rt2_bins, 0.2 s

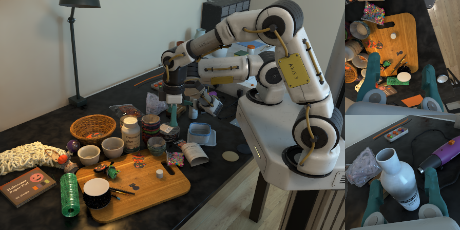R 247 -549 847, 29 -89 -34, -95 -31 0, 72. L 397 -70 1058, 0 0 -100, 0 100 0, 72. Camera 485 818 1598, -8 -85 -52, -100 8 4

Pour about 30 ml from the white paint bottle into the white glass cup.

0 128 128 128 128 128 128 135 128 128 128 128 128 128 0
